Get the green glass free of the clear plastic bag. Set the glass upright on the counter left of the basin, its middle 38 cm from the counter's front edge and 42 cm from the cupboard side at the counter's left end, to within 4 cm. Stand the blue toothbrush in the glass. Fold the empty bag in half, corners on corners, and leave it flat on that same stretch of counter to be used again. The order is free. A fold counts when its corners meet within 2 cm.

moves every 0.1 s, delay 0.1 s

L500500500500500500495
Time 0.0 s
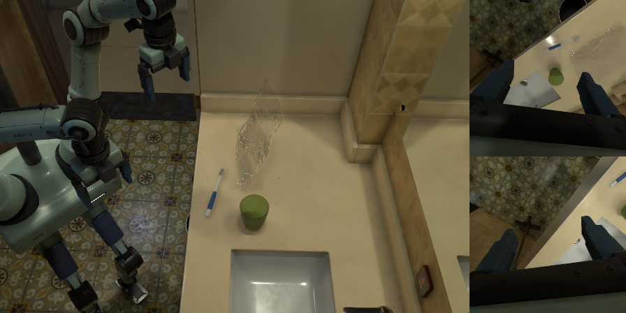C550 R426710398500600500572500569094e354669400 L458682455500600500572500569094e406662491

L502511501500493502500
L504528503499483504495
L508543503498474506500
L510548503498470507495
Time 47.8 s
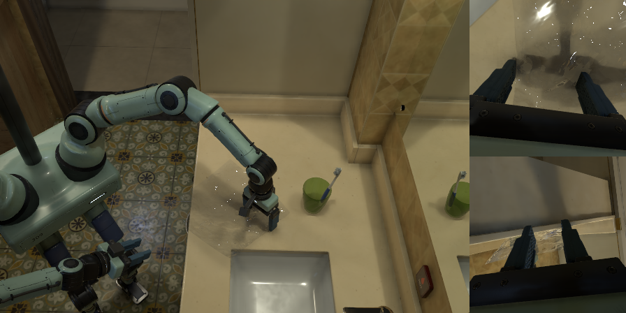C550 R433796410566547558434500575040e335734345 L519794434504600497428505569090e460704473

L499468500500500501500
L496461500498500502500
L491466501495500505504
L481481504490501510500
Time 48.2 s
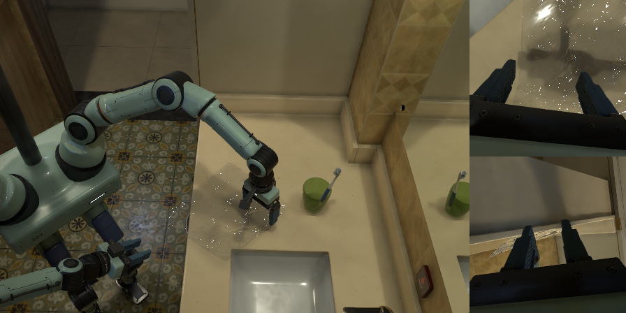C550 R433796409566547558434500575040e335734345 L517783433502600495428505569094e457699475

L472494505486501515500
L465502506484501518500
L462504506483500519500
L462504507482500519500
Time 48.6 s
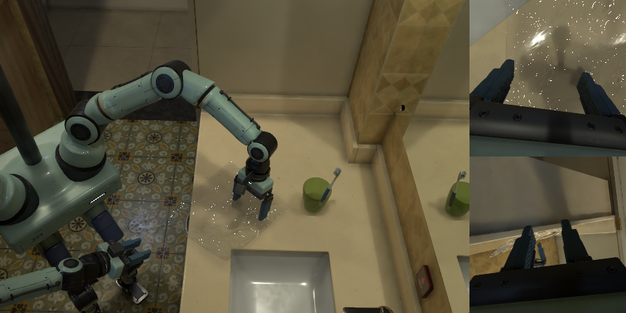C550 R433796410566547558434500575040e335734345 L506781435482596477428503569094e456697483

L463504507482501520500
L464503507482501520500
L464503507482501520500e505512526
L464503508482500519500e504513527
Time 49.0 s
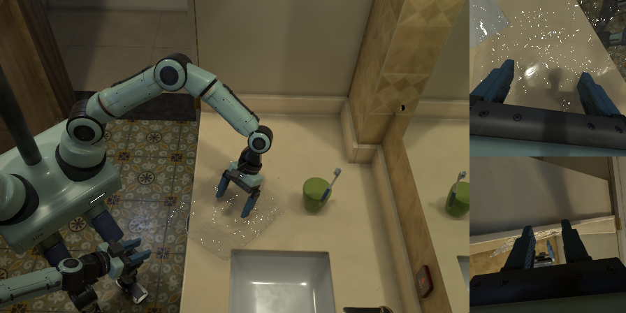C550 R433796410566547558434500575040e335734345 L493783438461582457428502569094e457699492

L463502508482500519500e505515526
L464501508483501519500
L466500507484501518500
L477500505488501513500
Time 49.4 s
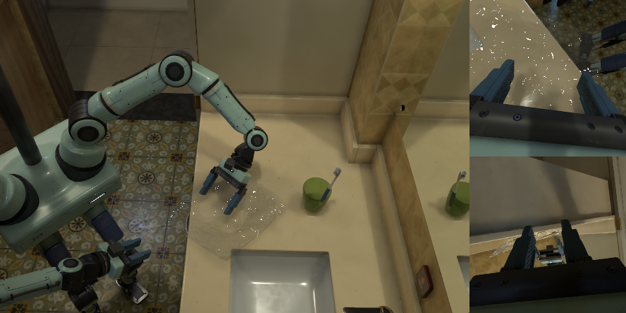C550 R433796410566547558434500575040e335734345 L480783440444560443428500570094e459704501

hold
R500500500 L497500501498500502500
L500500500
hold
R502501502 L501501500
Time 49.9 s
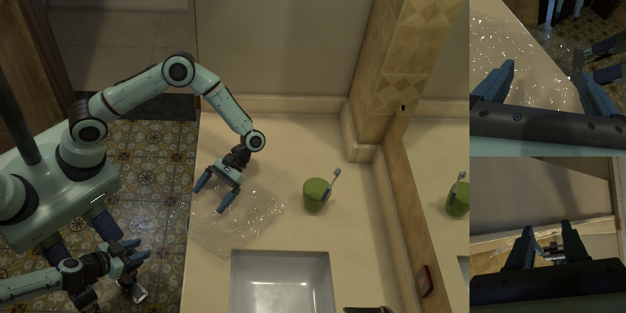C550 R433796409566547558434500575040e335734345 L477783441441553439428500570094e459706503

R514508512503497497500 L503508497500500501500
R528515523505495495500 L505514495499500502500
R539518533506494494500 L506518494498500502500
R542513538504495495500 L506517495498500502500
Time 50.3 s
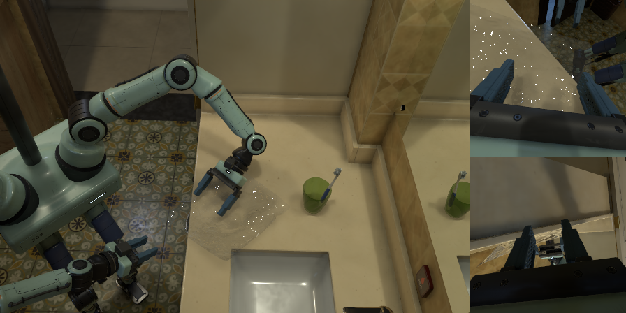C550 R441800416566541563431500572040e343745346 L479787440440551439428499570094e462710502

R539504540 L503516498
R534494537501499499504 L501513500
R524478525499500500500 L500509500
R515466512498500502512
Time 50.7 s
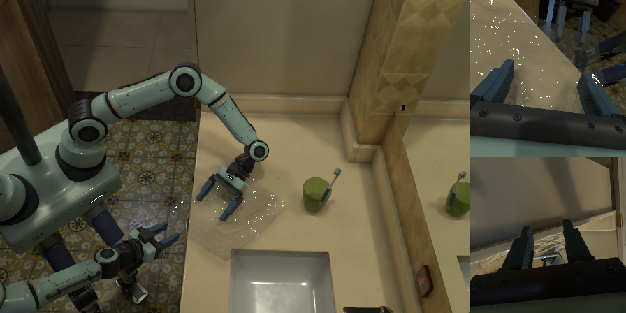C550 R453799429565538566429500570044e359748351 L480792439439550438428499570094e463715502

R515460502496501503500
R520463500496500505519
R530470501494500506500
R535476503492500508500
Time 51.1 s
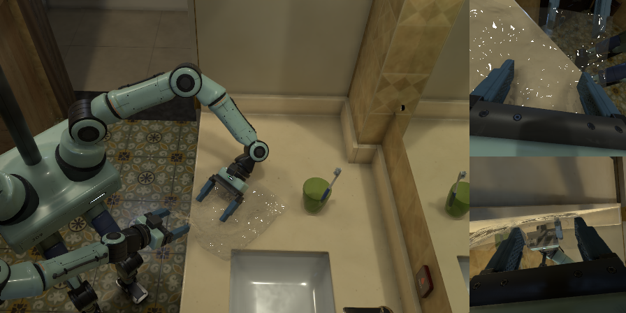C550 R459787430563543564429500570075e363733353 L480792439440550438428500570094e463715502

R536482506490500510500
R533485509488500512500
R529488512487500513500
R526490515486500513500e533455561
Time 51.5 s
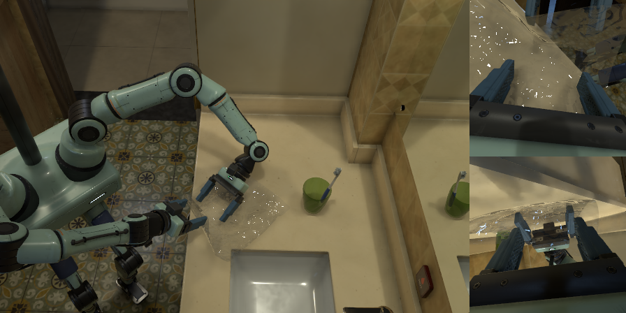C550 R472780433555561557428499570075e379711371 L480792439439550438428500570094e463715502

R524496518487501513500
R523501520488501512500
R521506520488500511500
R519507519489500510500
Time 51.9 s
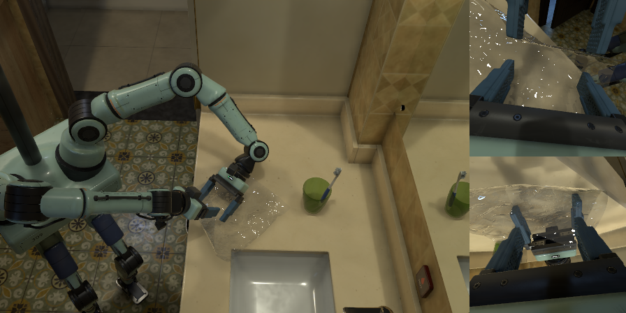C550 R480780440545576546429499570075e389703392 L480792439439550438428500570094e464715502

R513505513492500507500
R505502505497500502500
R490498489504500495500
R478495478511500489500
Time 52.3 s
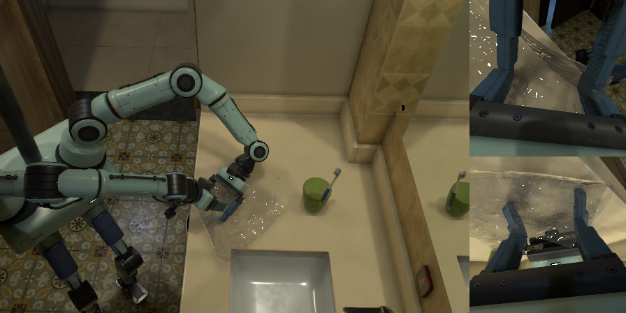C550 R483781443541581541429500570075e393704400 L480792439439550438428500570094e464715501

R470494470515501486500
R469497470516500485500
R470501470515500484500
R472504470515499484500
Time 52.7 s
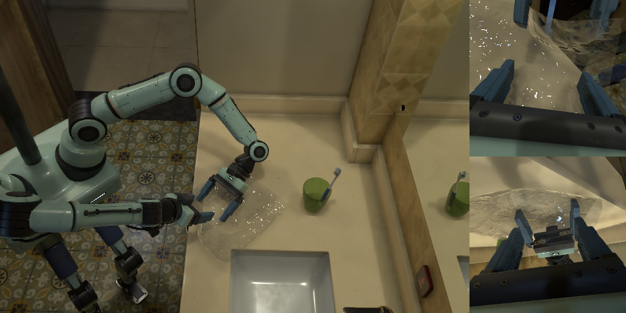C550 R473780433553566554429500570075e383705379 L480792439439550438428500570094e464715502

R475503471511496482500
R480500473505493480500
R484497475498489477500
R485495476492487476500 L500502501
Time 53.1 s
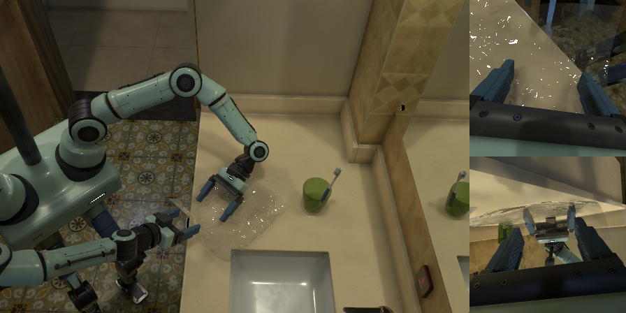C550 R464780422563545564425512565075e364727354 L480792439440550438428500570094e464715502

R485493476489486475500
R485492477488485475500
R487491481487485474500
R491489484486486473500
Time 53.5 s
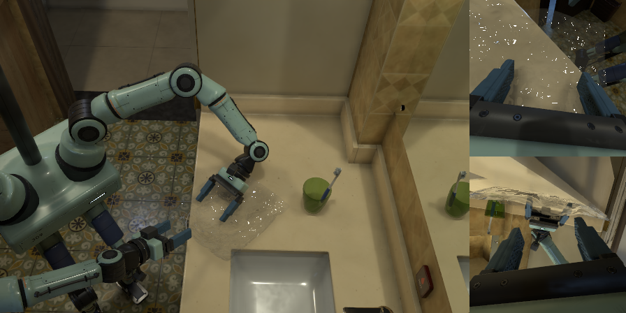C550 R459777413563534570424544547075e353741348 L480792439439550438428500570094e464715502

R495486490484486472500
R500483493483487471500
R502482495482487470500
R503482496483487469500
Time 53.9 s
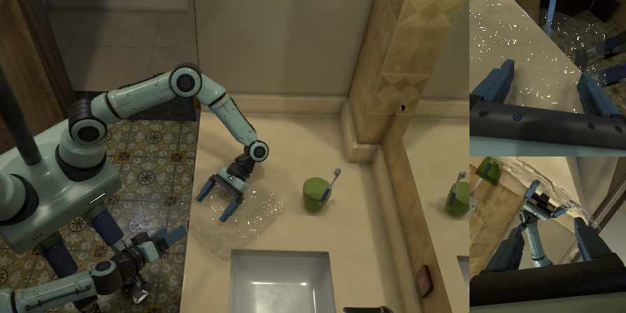C550 R458772411562528573436573526075e349749347 L480792439439550438428500570094e464715502

R502482497483487469500
R501481497483487469500
R501481498482488469500
R501482498483488471500
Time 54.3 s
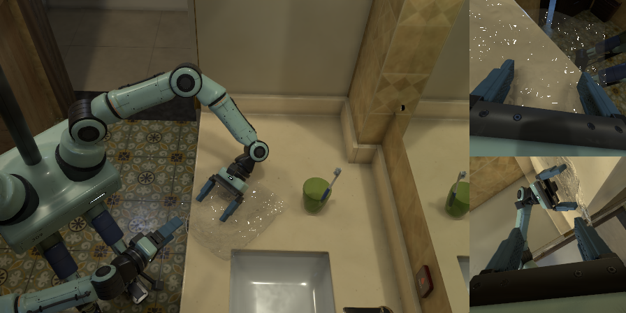C550 R458765409558520579472596497075e350760350 L480792439439550438428500570094e464715502

R501488499489492480500
R501494499495496490500
R500499500499499497500
hold
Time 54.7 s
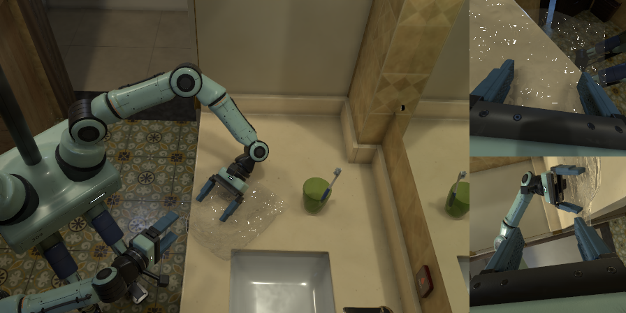C550 R458762409556517581490598486075e352763351 L480792439439550438428500570094e464715502

hold
R514505514
R528510526
R537515536
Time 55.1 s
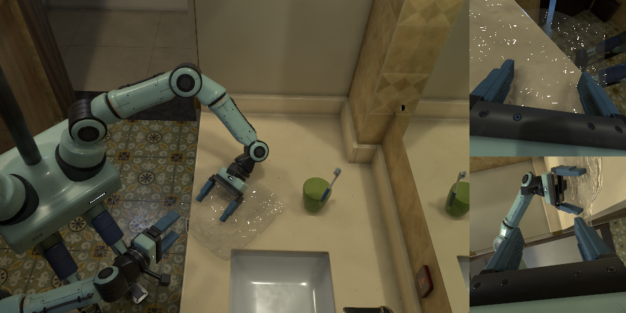C550 R462763413556517581490599486075e356763353 L480792439440550438428500570094e464715502

R535519533
R522527524
R510534513
R502535504
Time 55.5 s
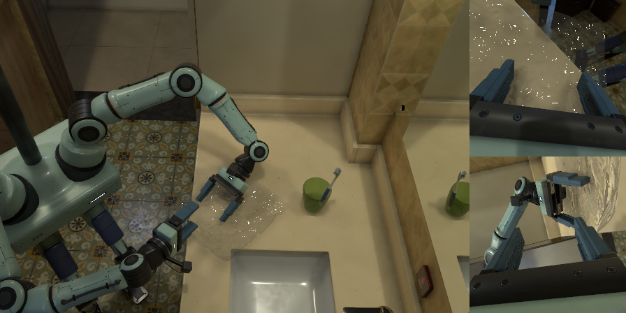C550 R471772422556517581490599486075e365768359 L480792439439550438428500570094e464715502

R500531500
R499525499
R499520499 L501498501
R499513499 L505483507502500498500
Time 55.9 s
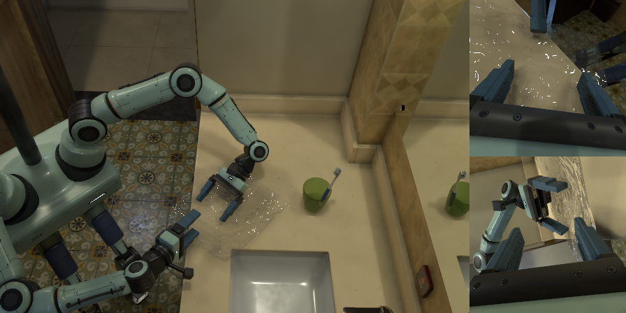C550 R471782422556517581490599486075e364774361 L480792439439550438428500570094e463715502

L509465513503501496490
L513457520499503491493
L514461524493506486484
L517471528487509481500
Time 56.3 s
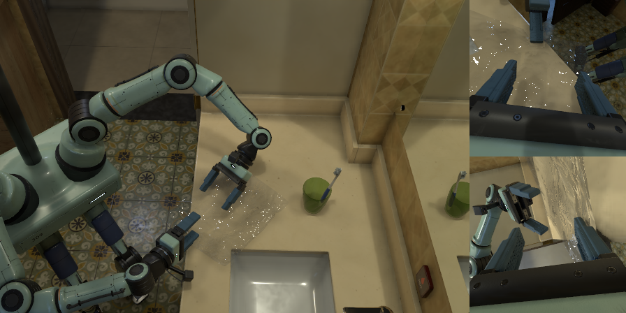C550 R471783422556517581490599486075e364774361 L483781444442554439430504571087e460707502

L518477529483512478479e489492519
L519481531482513476500e491497521
L518481531481514476469
L518480532481514475500
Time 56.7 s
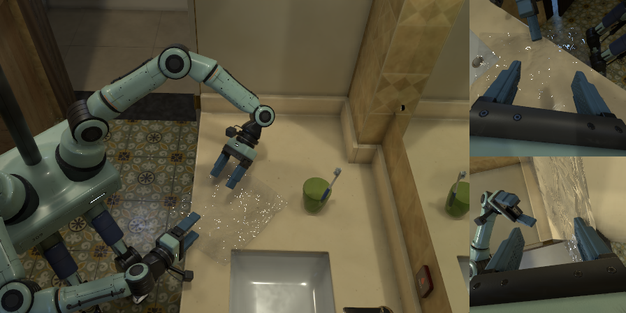C550 R471783422556517581490599486075e364774361 L489772455449557436446536576061e456703508

L518480531481514475494
L517484531482513475500
L516489531483514475500
L516497531485514474500
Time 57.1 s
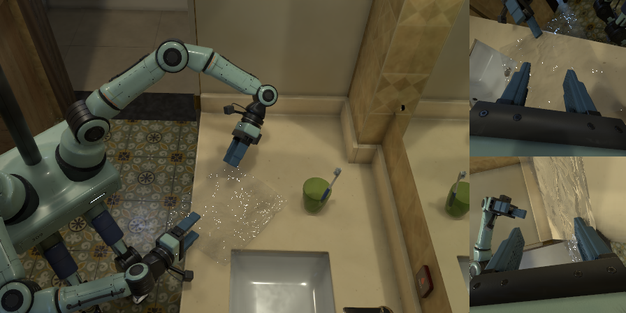C550 R471783422556517581490599486075e364774361 L496765467456557431479569570050e453703516

L516503530486514473497
L516508529486514472500
L516510527487514472500
L516511527487514472500
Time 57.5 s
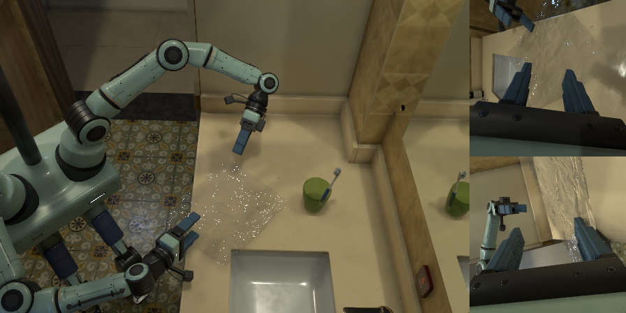C550 R471783422556517581490599486075e364774361 L502767478464559428517580557047e452708522

L515510525488513473500
L510507517491509481500
L505504509496504491503
hold
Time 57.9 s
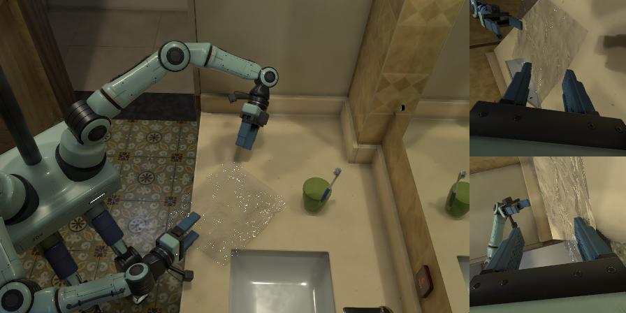C550 R471783422556517581490599486075e364774361 L505770485469559425542579545047e452712525

L500500500500500500496
hold
hold
hold
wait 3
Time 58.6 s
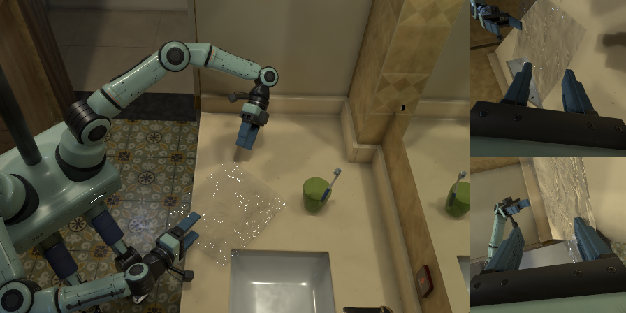C550 R471783422556517581490599486075e364774361 L506770485470559425543579544045e452712526

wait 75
L497516496497500503500
L493531492494500506500
L489541488492500508500
L488538486493500507500
L488528484e502518506
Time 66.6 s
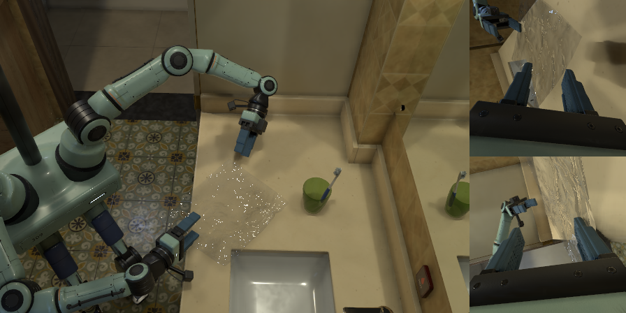C550 R471783422556517581490599486074e364774361 L504778483466553422538583540045e454719527

L488518483498500502500e498506505
L490507482
L491502481
L491500481
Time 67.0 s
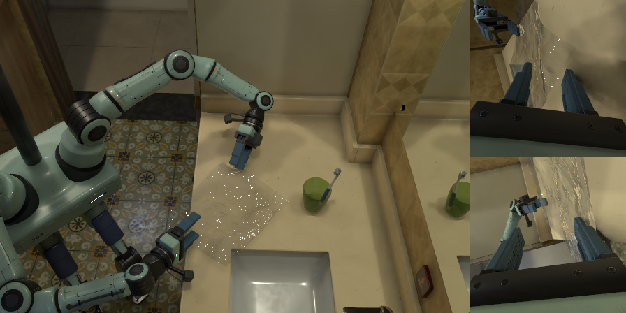C550 R471783422556517581490599486075e364774361 L499786477464548420535586536045e454723529

L491500483500500500485
L495500489
L499501496500500500477
L502501501
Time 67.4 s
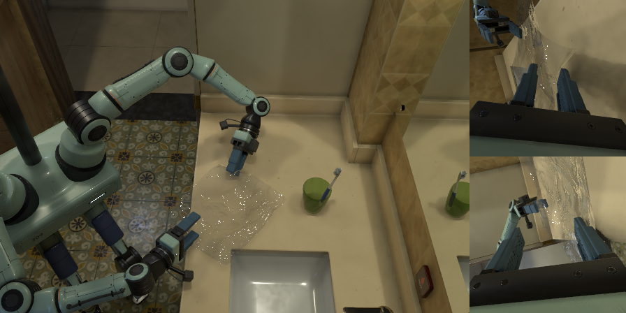C550 R471783422556517581490599486075e364774361 L496786470464548420535586536022e454720528

L503502504500499500491
L503501504500499500492
L503501504500500500494
hold
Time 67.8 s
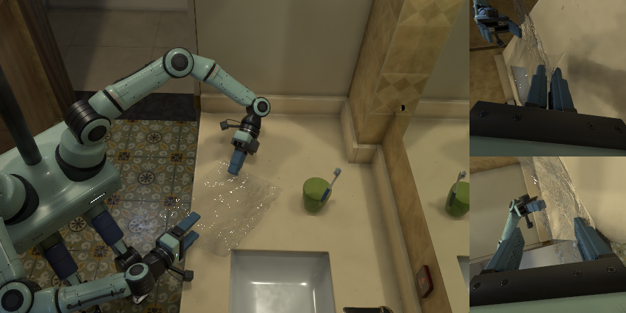C550 R471783422556517581490599486075e364775361 L497786471465548420535587536006e454721528

hold
hold
L501500501
hold
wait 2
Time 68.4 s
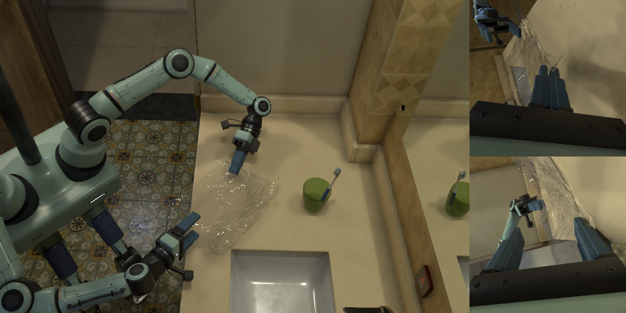C550 R471783422556517581491599486075e364775362 L498786472464548420535586536003e454721528

hold
Le502493493
Le505487485
L500500500e507484479
Le507486479
Le507488479
